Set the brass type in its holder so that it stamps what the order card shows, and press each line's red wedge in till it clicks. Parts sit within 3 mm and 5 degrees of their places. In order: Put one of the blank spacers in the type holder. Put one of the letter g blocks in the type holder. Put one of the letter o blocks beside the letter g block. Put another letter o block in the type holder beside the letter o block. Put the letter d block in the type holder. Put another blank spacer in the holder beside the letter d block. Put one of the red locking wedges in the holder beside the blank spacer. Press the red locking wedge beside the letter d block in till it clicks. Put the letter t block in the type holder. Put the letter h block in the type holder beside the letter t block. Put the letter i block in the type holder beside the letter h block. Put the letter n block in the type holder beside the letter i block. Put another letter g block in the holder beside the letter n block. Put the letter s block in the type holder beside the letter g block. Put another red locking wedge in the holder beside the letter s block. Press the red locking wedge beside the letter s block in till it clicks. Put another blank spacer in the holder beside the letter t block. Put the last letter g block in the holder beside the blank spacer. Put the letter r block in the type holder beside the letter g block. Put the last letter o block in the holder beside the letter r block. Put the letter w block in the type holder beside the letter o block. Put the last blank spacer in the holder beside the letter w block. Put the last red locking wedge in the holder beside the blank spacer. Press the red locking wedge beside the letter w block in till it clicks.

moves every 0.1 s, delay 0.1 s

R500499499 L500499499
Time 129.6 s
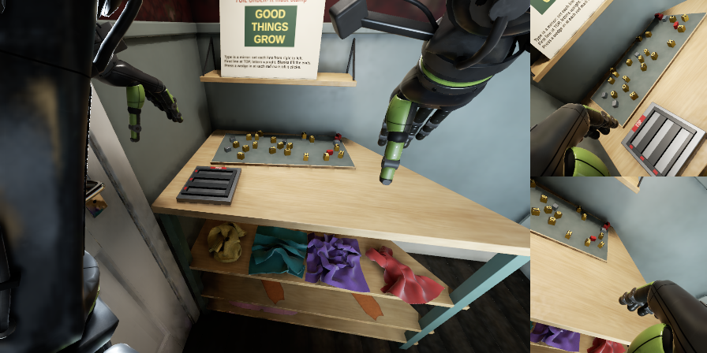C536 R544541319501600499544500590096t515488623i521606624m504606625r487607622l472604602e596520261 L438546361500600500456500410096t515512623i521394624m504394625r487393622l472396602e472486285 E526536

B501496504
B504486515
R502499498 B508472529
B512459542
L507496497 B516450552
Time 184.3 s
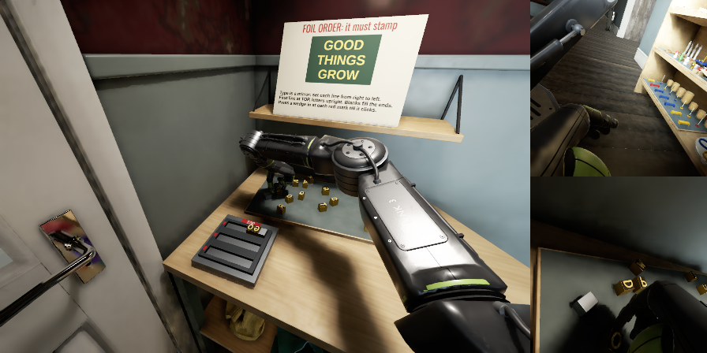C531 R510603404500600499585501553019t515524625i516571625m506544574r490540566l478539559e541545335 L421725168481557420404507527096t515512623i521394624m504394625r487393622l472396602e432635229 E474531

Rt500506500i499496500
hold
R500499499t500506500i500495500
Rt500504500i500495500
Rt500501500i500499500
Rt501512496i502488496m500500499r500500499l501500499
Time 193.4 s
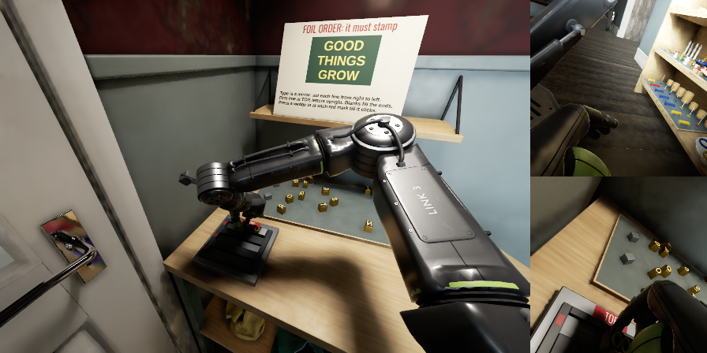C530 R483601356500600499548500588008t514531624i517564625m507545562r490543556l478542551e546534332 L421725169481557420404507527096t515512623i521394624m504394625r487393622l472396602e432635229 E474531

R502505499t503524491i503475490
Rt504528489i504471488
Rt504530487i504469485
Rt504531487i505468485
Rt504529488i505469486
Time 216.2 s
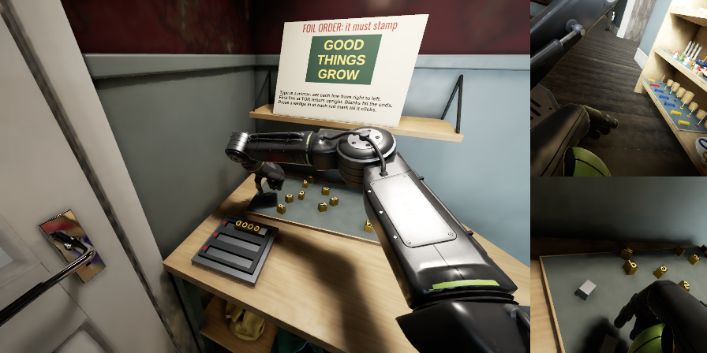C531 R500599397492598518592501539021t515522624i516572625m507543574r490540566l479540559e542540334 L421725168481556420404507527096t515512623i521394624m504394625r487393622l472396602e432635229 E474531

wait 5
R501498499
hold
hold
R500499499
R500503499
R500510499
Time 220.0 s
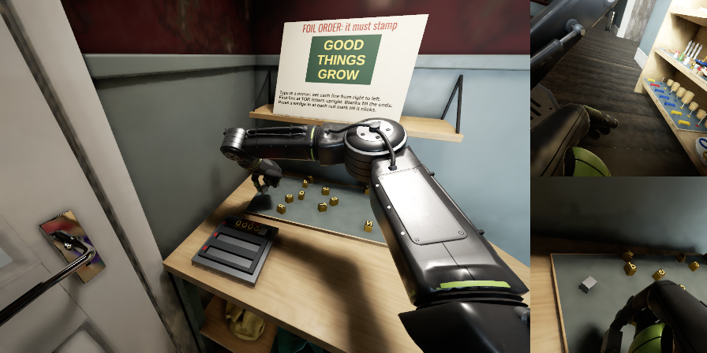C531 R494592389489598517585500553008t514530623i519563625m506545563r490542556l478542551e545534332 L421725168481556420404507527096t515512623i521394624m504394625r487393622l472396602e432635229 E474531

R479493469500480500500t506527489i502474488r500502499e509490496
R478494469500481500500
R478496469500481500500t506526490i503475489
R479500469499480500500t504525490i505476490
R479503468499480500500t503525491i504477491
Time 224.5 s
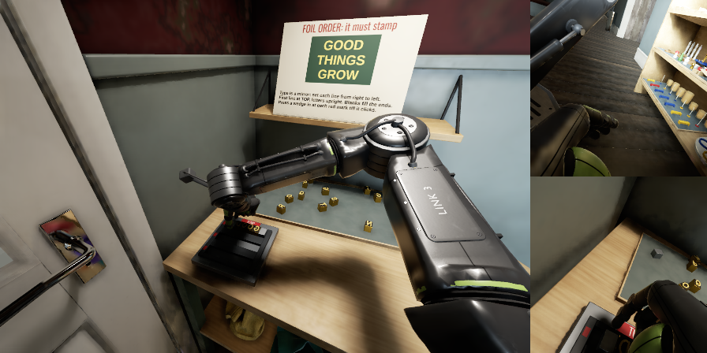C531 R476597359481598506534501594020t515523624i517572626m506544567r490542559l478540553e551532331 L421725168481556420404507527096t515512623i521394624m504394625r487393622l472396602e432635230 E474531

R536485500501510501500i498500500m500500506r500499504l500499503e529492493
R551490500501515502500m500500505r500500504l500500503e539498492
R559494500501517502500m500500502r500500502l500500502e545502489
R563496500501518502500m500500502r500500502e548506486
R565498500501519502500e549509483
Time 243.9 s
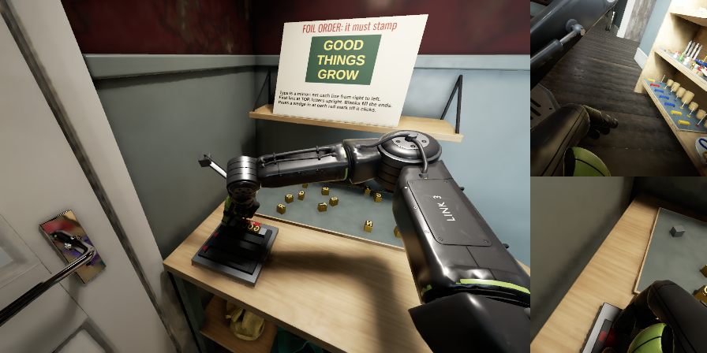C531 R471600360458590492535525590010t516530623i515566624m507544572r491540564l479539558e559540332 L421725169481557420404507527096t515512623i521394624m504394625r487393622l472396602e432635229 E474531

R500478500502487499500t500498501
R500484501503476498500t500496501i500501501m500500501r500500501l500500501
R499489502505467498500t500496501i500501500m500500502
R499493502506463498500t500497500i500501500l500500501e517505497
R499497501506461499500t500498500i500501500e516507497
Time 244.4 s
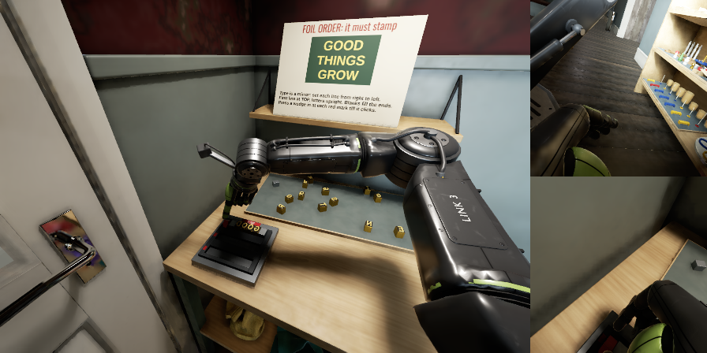C531 R471592361467592480492518598015t515526624i515568625m507544574r491540565l479539559e565539331 L420725168481557420404507527096t515512623i521394624m504394625r487393622l472396602e431635229 E474531

R499498501506460500500
R499499501506460502500
R499499501507461503500
R499501500506464503500t500499500
R499502500505467503500r499500501
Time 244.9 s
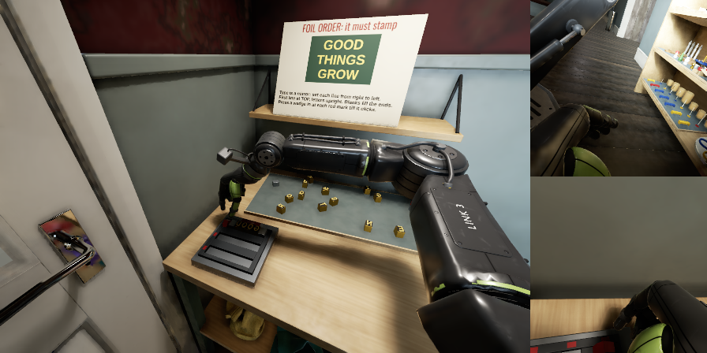C531 R471592361482594472429507570016t515525624i515569625m507544574r491540565l479539559e569547331 L420725169481557420404506527096t515512623i521394624m504394625r487393622l472396602e432635230 E474531

R499502500504472503500l500500501
R500502499503477503500e494509503
R500503499502483502500
R500503500502489501500
R500501500501494501500
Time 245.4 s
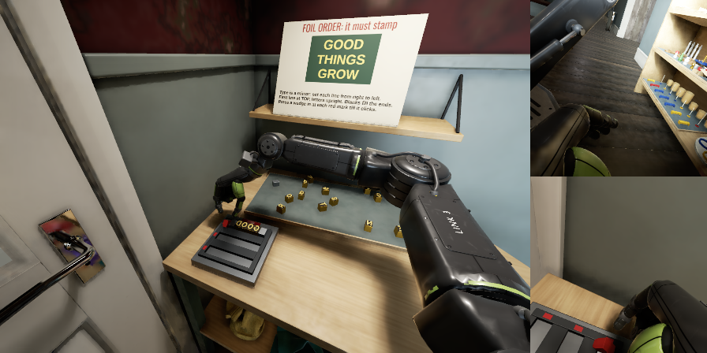C531 R471594361489595471408501538017t515525624i515569625m507544574r490540566l478539560e566552333 L421724168481556420404507527096t515512623i521394624m504394625r487393622l472396602e432635230 E474531

R500500499
hold
hold
R498505496t500504500i500496500
R496510494
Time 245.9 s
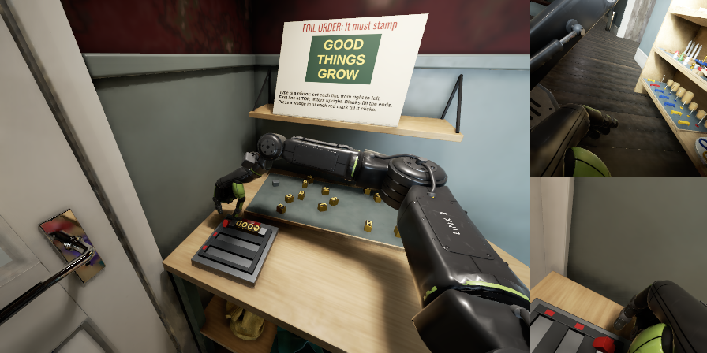C531 R471595360489595471407500536016t515525624i515568625m507544574r490540566l478539560e566553333 L421724169481557420404507527096t515512623i521394624m504394625r487393622l472396602e432635230 E474531

R497511496
R498509498t500502500i500496499r500500499l500500499
R500505499t500510498i501489497m500500498r500500497l500500498
R500502499t500501500i500497500m499500500r501500500l501500500
Rt500508498i501493498m500500498r500500498l501500499
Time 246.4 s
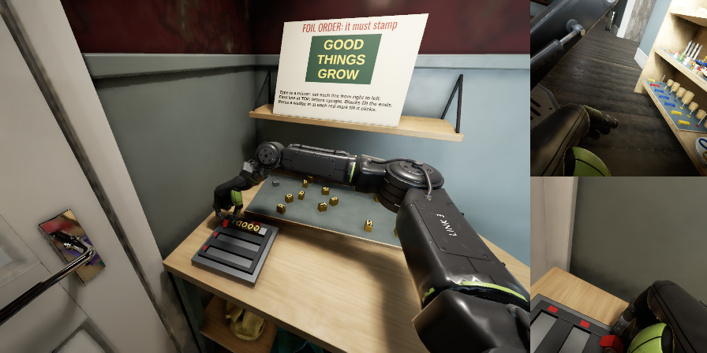C531 R470599359489595471407500537004t515533623i516559624m506544573r490540565l478539559e566555333 L421724168481557420404507527096t515512623i521394624m504394625r487393622l472396602e432635230 E474531

Rt499495502i499507502m500500501r500500501l500500501
R500500499r500500501
Rt500493502i499508502
Rt500497501i500499500
Rt500504500i501493499
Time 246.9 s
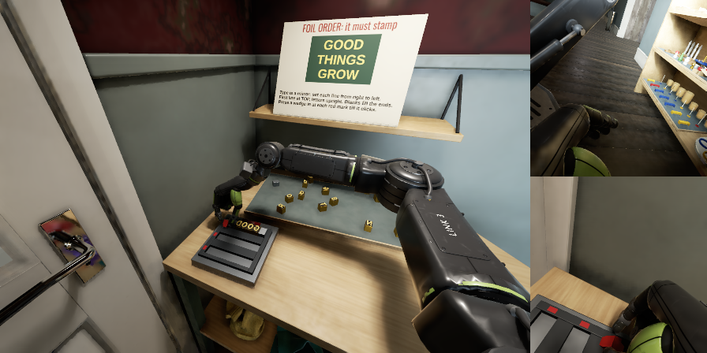C531 R470599359489595471407500537009t516531624i515566626m506544574r490540566l478539559e566555333 L421725169481557420404507527096t515512623i521394624m504394625r487393622l472396602e432635230 E474531

hold
Rt499505500i500495500
Rt500501499i499500500
Rt501515495i502486495m500500499r500500498l501500499
Rt503528488i505474487m500500497r500500497l501500497
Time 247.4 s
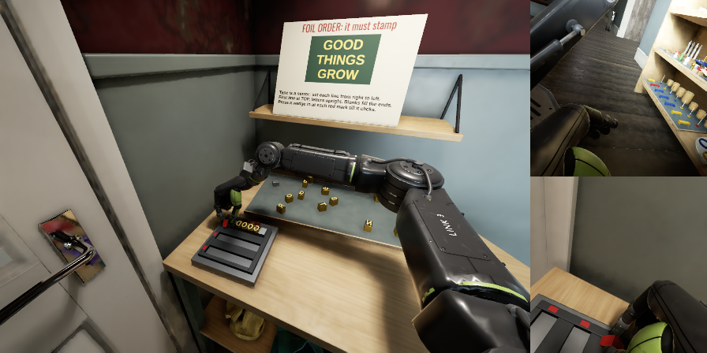C531 R470599359489595471407500537003t516534624i516559625m506544574r490540566l478539559e566555333 L420725169481557420404506527096t515512623i521394624m504394625r487393622l472396602e432635230 E474531

Rt503533485i506469484
Rt503534484i506469483m500500497r500500497
Rt503534483i506468482m500500497r500500497l501500498
Rm500500497l501500498
Rt503531485i505470484m500500497r500500497l500500498
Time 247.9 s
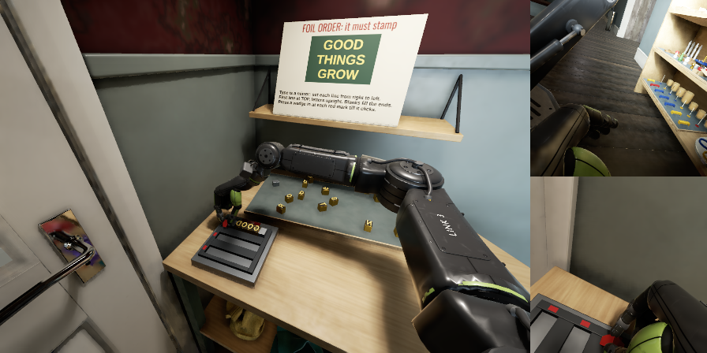C531 R470599359489595471407500537000t516536624i516558625m507544569r490540561l479540555e566555333 L420724169481557420404506527096t515512623i521394624m504394625r487393622l472396602e432635230 E474531

R500499499t503530486i505471485m500500497l500500498
R500497499t503528487i505472486m500500497r500501497l500500498
R499494500t503527488i505473487m500500497l500501498
R499490500t502520493i503481492m500500497r500501498l500501498
R500489499t501511496i502488496m500500497r499501498l500501498
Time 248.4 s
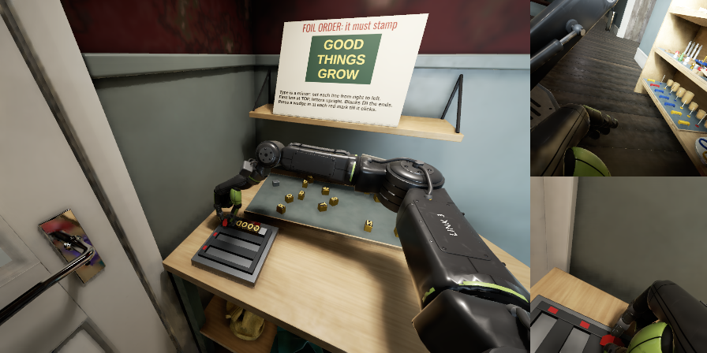C531 R470597359489595471407500537001t516536624i516559625m507544564r491541558l479540552e566554333 L421724168481556420404507527096t515512623i521394624m504394625r487393622l472396602e432635230 E474531

R500488499t501510497i502489496m500501498
R500490500r499501499l500501499
Rr500502499
Rt501513496
hold
Ri502488496
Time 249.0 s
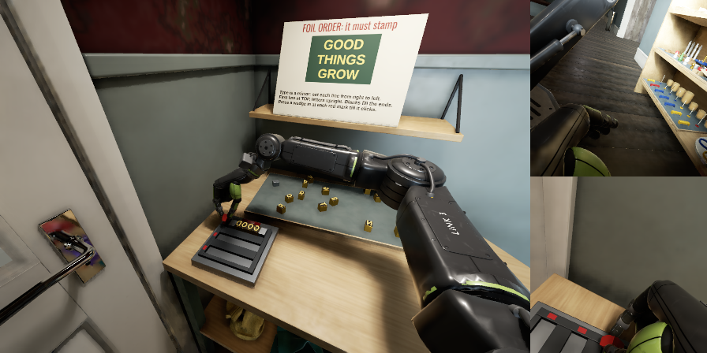C531 R470594359489595471407500537002t515535624i516559625m507545562r490543556l478542551e566553333 L421724168481557420404507527096t515512623i521394624m504394625r487393622l472396602e432635230 E474531

hold
R500498499
R502493500501500499500t502513496i501487495
R504488502504500498500
R509490508509500497500
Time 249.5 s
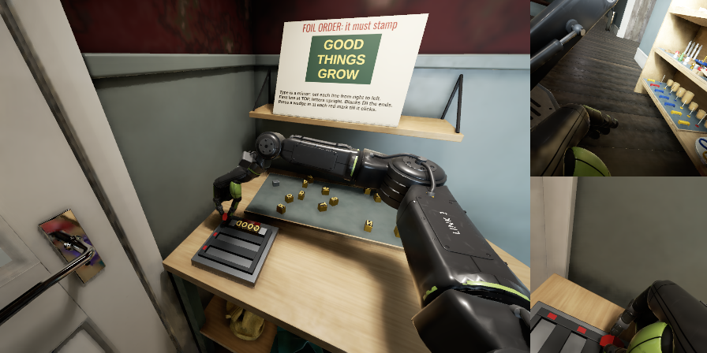C531 R471592360490596473407501537002t516535624i516559625m507545562r490543556l478542551e566552333 L421724168481556420404507527096t515512623i521394624m504394625r487393622l472396602e432635230 E474531

R514495514513500495500
R518497517515500494500e509489496
R519497517516500494500e511489495
R519497517517500494500e511492495
R519499518517500493500e511495495
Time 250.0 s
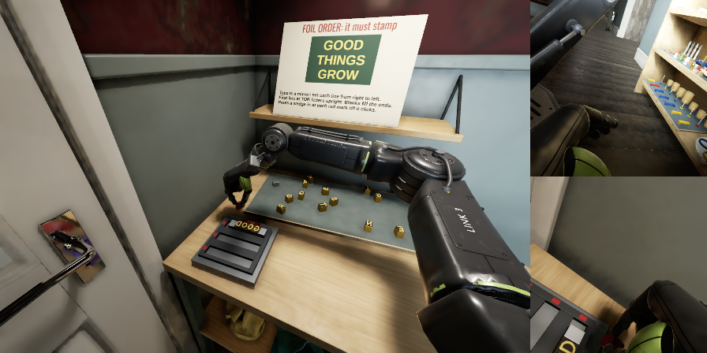C531 R480591370500600501407500537002t516535624i516558625m507545562r490543556l478542551e571547331 L420725168481556420404507527096t515512623i521394624m504394625r487393622l472396602e432635230 E474531

R518502518516500493500e509496496
R518505517516500494500
R517510515515500494500
R515513514514500495500
R511515511511500496500
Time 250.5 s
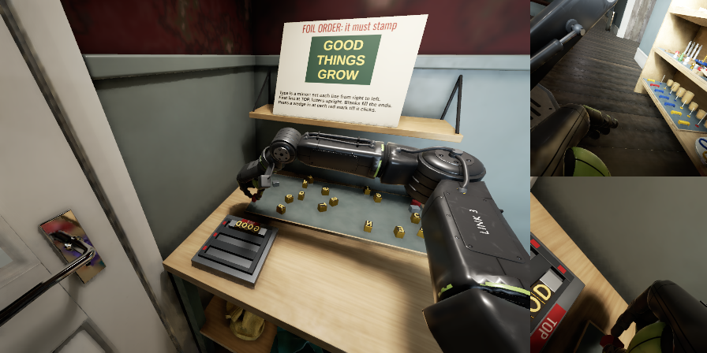C531 R490595380512595529407500537002t516535624i516558625m507545562r490543556l478542551e576548329 L420725168481556420404507527096t515512623i521394624m504394625r487393622l472396602e431635229 E474531

R508516507508500497500
R505514504505500498500
R502511501
hold
R500501499
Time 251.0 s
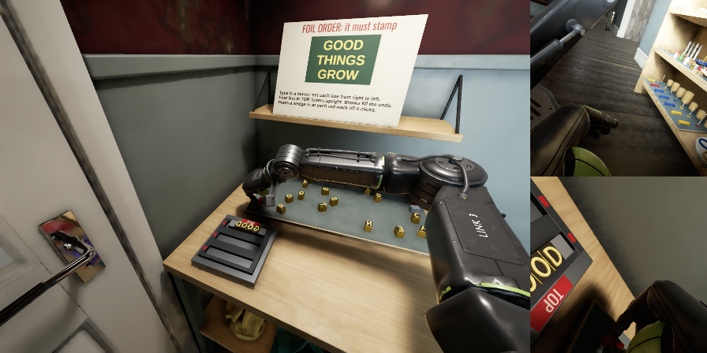C531 R493602383514592536407500537002t516535624i516558625m507545562r490543556l478542551e578550328 L420725168481556420404506527096t515512623i521394624m504394625r487393622l472396602e431635229 E474531

hold
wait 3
R498501499
R498503499
R498504499
R499503499
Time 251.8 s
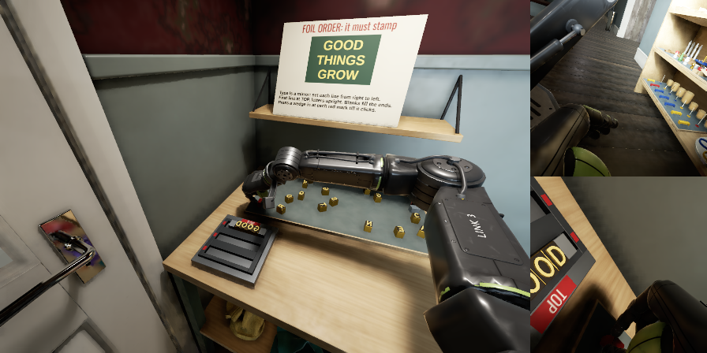C531 R492603383514592536407500537002t516535624i516558625m507545562r490543556l478542551e577551328 L420725168481557420404506527096t515512623i521394624m504394625r487393622l472396602e431635229 E474531

R499502499
hold
hold
Rt501507498i501494498
Rt501500500i500499500
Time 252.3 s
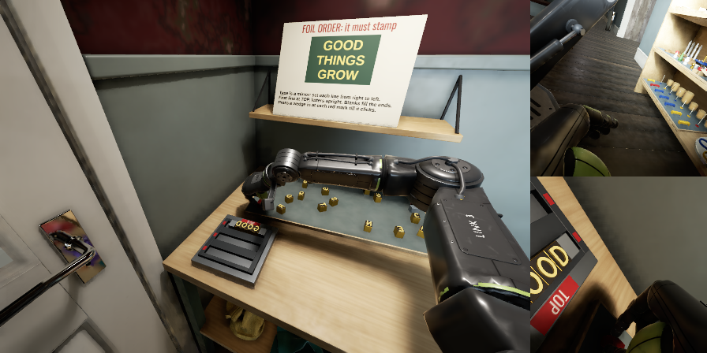C531 R492604383514592536407500537002t516535624i516559625m507545562r490543556l478542551e577551329 L420725169481557420404506527096t515512623i521394624m504394625r487393622l472396602e431635229 E474531

R500499499t500498500i500502500
R500496499t500496500i499504500
R500489500t500489500i500511500m500500502r500499502l500499501
R500481500500502500500t500488500i500512500m500497504r500498506l501497503e499490499
R500478500497510501500t500492500i500508500m500500505r500499504l501498505e496488500
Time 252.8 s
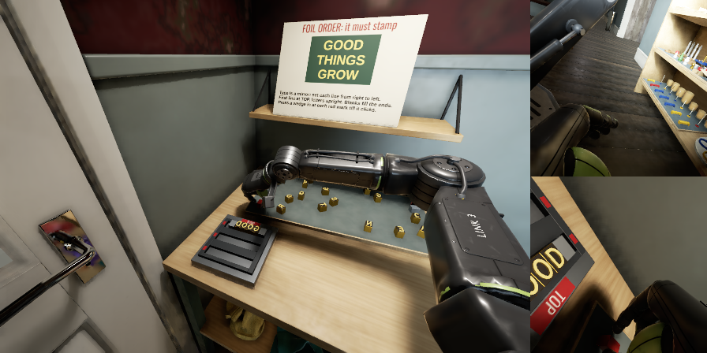C531 R492600383515592536407500538017t515525624i515569625m507544564r490542558l478540552e577549328 L420725168481556420404506527096t515512623i521394624m504394625r487393622l472396602e431635229 E474531

R500478501494519503500m500500506r500497504e491488502
R500482504491527506500m499500506r500499505l500500502e489490503
R500488505490532508500m499500506l500501503e487492504
R502493505491534509500m500500504e487494504
R502496504492535510500m500500502r500500502l500500503
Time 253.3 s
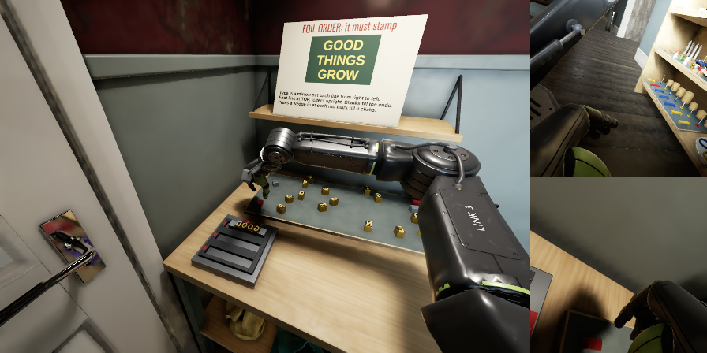C531 R493592384515598513437500577021t515522624i515572625m506544573r490540565l478540557e572544330 L421725168481556420404507527096t515512623i521394624m504394625r487393622l472396602e432635229 E474531

R502498503493535511500m500500501r500500501
R502499502495535512500
R503500502497534513500
R503501501498533513500e496499501
R503502501499531512500
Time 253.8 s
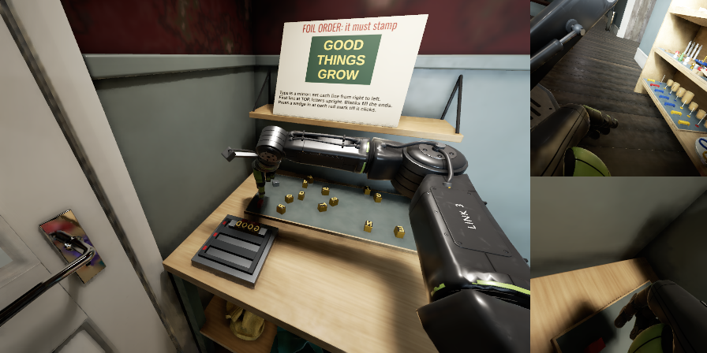C531 R493593385495600500496500600021t515521624i515572625m506544574r490540566l478539559e569545331 L420725168481556420404506527096t515512623i521394624m504394625r487393622l472396602e432635230 E474531

R503504501501527510500
R502506500501522508500
R501507499501518507500
R501509499501513505500
R501509499501508502500
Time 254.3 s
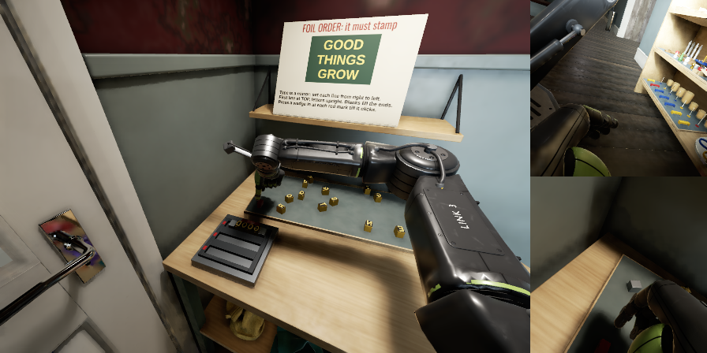C531 R494596386481598506534501594021t515522624i515572625m506544574r490540566l478539559e567547332 L421725169481557420404507527096t515512623i521394624m504394625r487393622l472396602e432635230 E474531

R500506499501504501500
hold
hold
hold
R499506498
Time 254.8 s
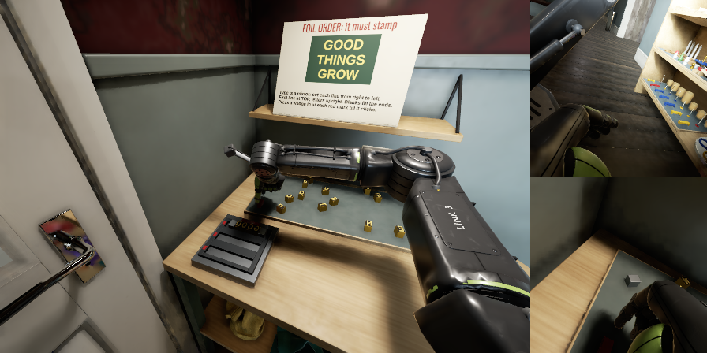C531 R494598386481598507537500593021t515522624i515572625m506544574r490540566l478539559e567548332 L421725168481557420404507527096t515512623i521394624m504394625r487393622l472396602e432635230 E474531

R498513498
R498514498
R499510499e497500501
Re499498500
hold
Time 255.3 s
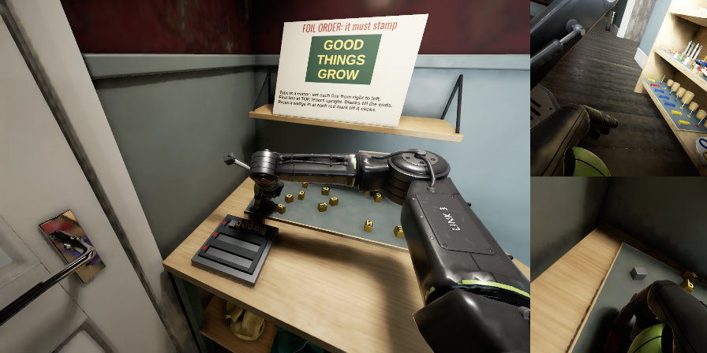C531 R493604386481598507537500593021t515522624i515572625m506544574r490540566l478539559e566549332 L420725168481556420404507527096t515512623i521394624m504394625r487393622l472396602e432635230 E474531

R500499498
hold
Rt500506500i500496500
Rt500511500i500490500
Rt500505500i500494500
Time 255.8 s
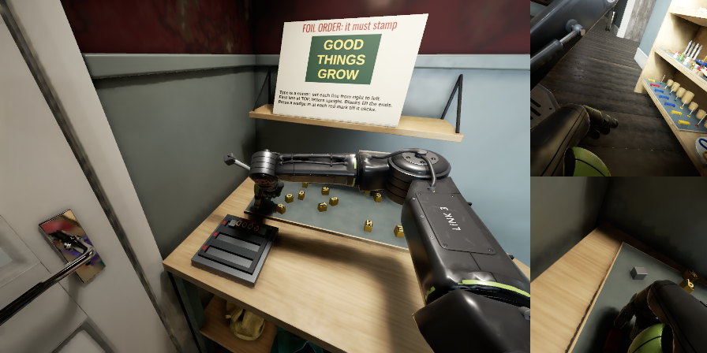C531 R493604386481598507537500593015t515526624i515568625m506544574r490540566l478539559e566549332 L421725168481556420404506527096t515512623i521394624m504394625r487393622l472396602e432635230 E474531

Rt501509498i501491498m500500499r500500499
Rt502522493i503480493m500500497r500500497l501500498
Rt503534485i505469486
Rt504534484i506468484m500500497r500500497l501501497
Rt504534484i506467484m500500497r500500497
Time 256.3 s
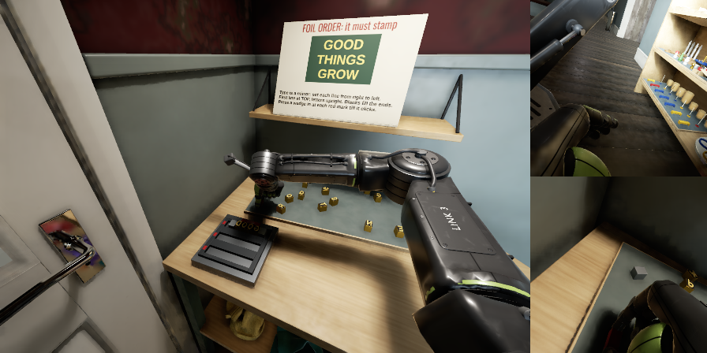C531 R493604386481598507537500593007t515532624i516564625m506544571r490540563l479540557e566549332 L421725168481557420404507527096t515512623i521394624m504394625r487393622l472396602e432635230 E474531

Rm500500497r500500497l500500498
Rm500500497r500500497l500500498
Rt504532485i506468485m500500497r500500497l500500498
R500497500t504530487i506470487m500500497l500501498
R500490500t503529488i505471488m500500497r500501498l500501498
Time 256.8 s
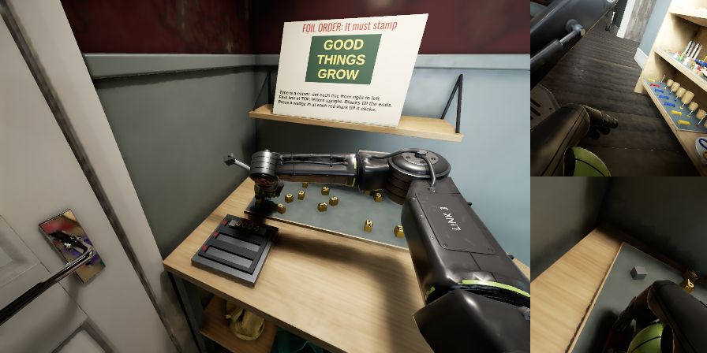C531 R493603386481598507537500593007t515532624i515564625m506544566r490540559l479540554e566549332 L421725168481556420404507527096t515512623i521394624m504394625r487393622l472396602e432635230 E474531

R499481498t503528488i505472488m500500497l500501498
R494473492t503527489m500501498l500501498
R486470484t503526490i503473489r499501499
R475475473t504525490i504473489m500501499
R467484464i500473488r500501499e475487503
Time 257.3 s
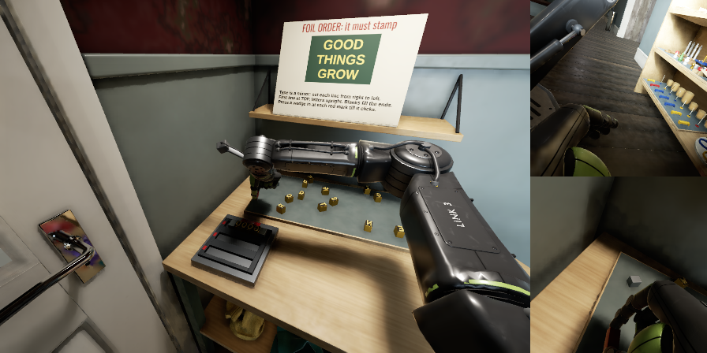C531 R487591379481598507537500593006t511533623i525563625m506545563r490541557l478542551e562544333 L420724168481556420404506527096t515512623i521394624m504394625r487393622l472396602e432635230 E474531

R466495463t509530486i496469484r500502499e473489503
R470502467t510531486
R476507473i501469485
R481508479t510530487i502471486
R487508486t508529488i503472488
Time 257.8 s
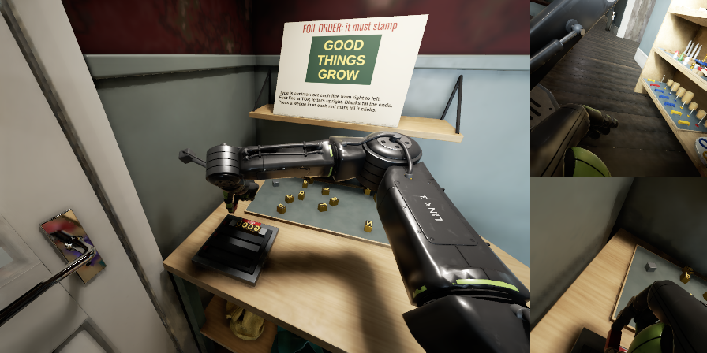C531 R473593363481598507537500593008t516531624i516563625m506545562r490543556l478542551e550542334 L421725169481557420404507527096t515512623i521394624m504394625r487393622l472396602e432635230 E474531

R492508491t505527489i504475490
Rt503526489i503476490
Rt502525490
R500499500t503526489i500474488
Rt504529488i501471487
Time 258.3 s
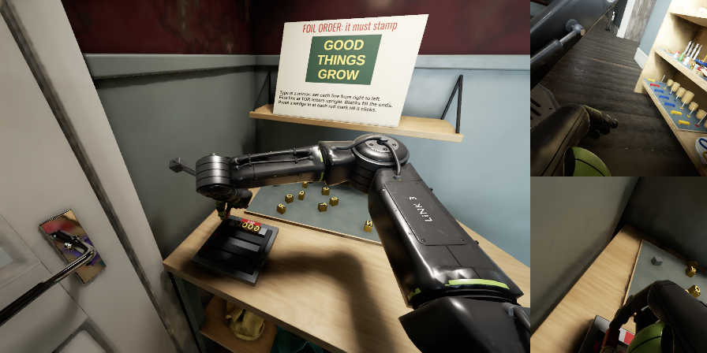C531 R470595361481598507537500593008t517532624i519564625m506545562r490543556l478542551e547543335 L421725168481557420404507527096t515512623i521394624m504394625r487393622l472396602e432635230 E474531

R500500499t504530487
R501504498500503500500t503529488i504473489
R501509497500505500500t501527489i504475490
R501510497t501526490i504476490
R501507498t502526489i499473487
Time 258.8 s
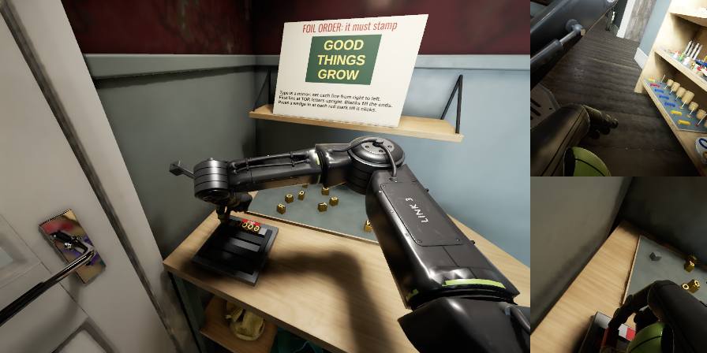C531 R471598361481598508541500591007t516532624i524563625m506545562r490543556l478542551e546545335 L421725169481557420404507527096t515512623i521394624m504394625r487393622l472396602e432635230 E474531

R503503498t506531486i497468484
R503501498t508533485i500467483
R502502499t507532486i505470486
R501504500t504530487i505472488
R501503500t501527488i505474489
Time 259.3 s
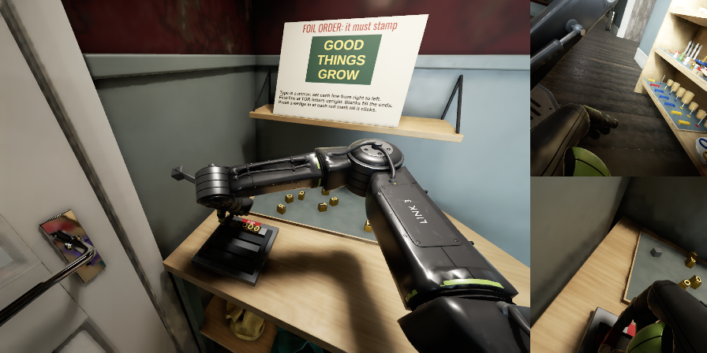C531 R471600360481598508541500591007t522532624i515563625m506545562r490543556l478542551e547546335 L421725169481557420404507527096t515512623i521394624m504394625r487393622l472396602e432635230 E474531

R502502499500501500500t498525490i505476490
Rt497524491i504477491
R501502499t497523491
R500502500t499528488i500470486
Ri505471487
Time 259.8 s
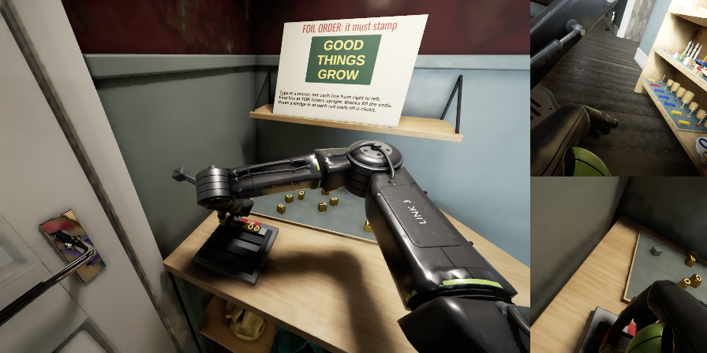C531 R471601360481598509542500591007t519532624i515564625m506545562r490543556l478542551e547546335 L421725169481557420404507527096t515512623i521394624m504394625r487393622l472396602e432635230 E474531

Rt500526489i505473488
Ri505473489
Rt499525490
R501498499
R501493499
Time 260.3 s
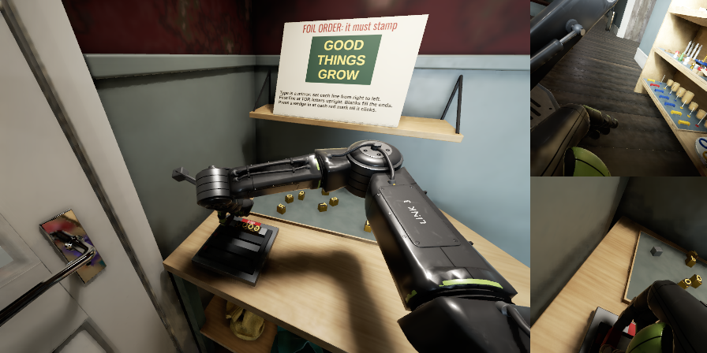C531 R471600360481598508542500591007t519532624i515564625m506545562r490543556l478542551e547546335 L421725169481557420404507527096t515512623i521394624m504394625r487393622l472396602e432635230 E474531

R500488499t498524490i505474489e498490498
R499486500e498490498
R499491500
Rt500524491
hold
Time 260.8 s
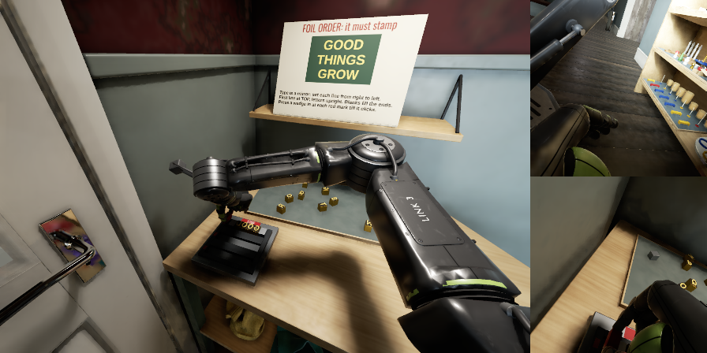C531 R471596361481598508542500591008t516532624i515564625m506545562r490543556l478542551e546543335 L421725169481557420404507527096t515512623i521394624m504394625r487393622l472396602e432635230 E474531

R500498499
R500499499500499500500
R499502500500496500500t502526490
R499505501500494500500
R500506500500495500500
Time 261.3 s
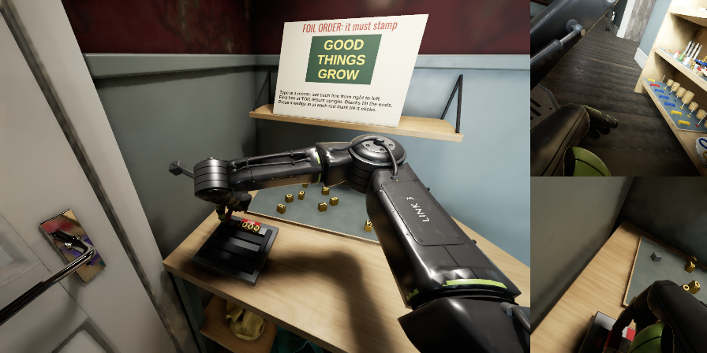C531 R470597361481598507537500593008t515531624i515564625m506545562r490543556l478542551e547544335 L421725169481557420404507527096t515512623i521394624m504394625r487393622l472396602e432635230 E474531

R501505499
R502503499
R503501498
R502502499
R501504499
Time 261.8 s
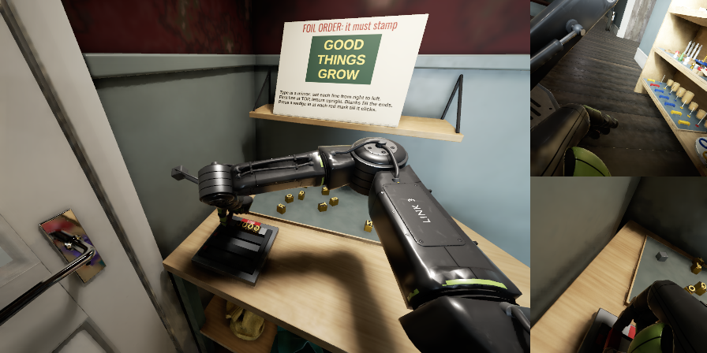C531 R471600360481598507535500594008t515531624i515564625m506545562r490543556l478542551e548545335 L421725169481557420404507527096t515512623i521394624m504394625r487393622l472396602e432635230 E474531

R501504500
R500503499
R500503499
R501501499t504526490i505473489
hold
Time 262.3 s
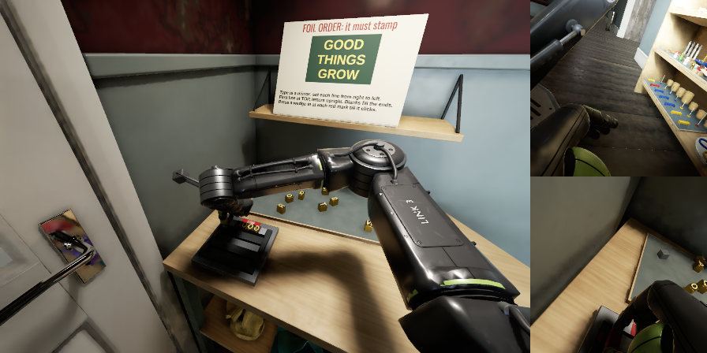C531 R471602360481598507535500594008t515531624i515564625m506545562r490543556l478542551e548546335 L421725168481557420404507527096t515512623i521394624m504394625r487393622l472396602e432635230 E474531

hold
hold
R500499499t501514496i503486496
Rt499500500i500499500
Rt500498500i500502500
Rt500496500i499504500
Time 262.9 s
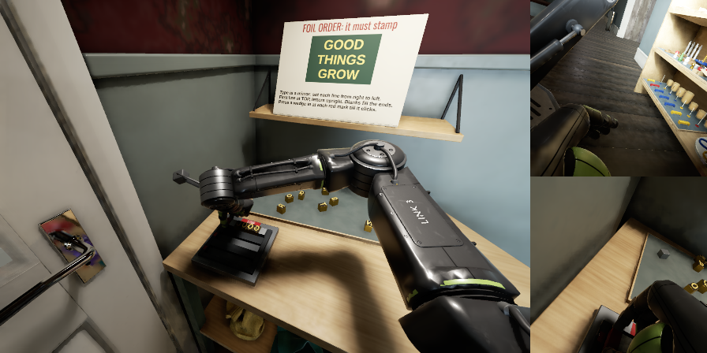C531 R471602360481598507535500594010t516530624i515565625m506545562r490543556l478542551e548546335 L421725168481557420404507527096t515512623i521394624m504394625r487393622l472396602e432635230 E474531

Rt500493500i500506500m500500502r500499502l500499501
Rt500493500i500506500m500499506r500500504l500500503
Rt499496500i500502500r500499504l500499503
Rt500499500m500500506r500498507l501498506
Rm500500506r500498505
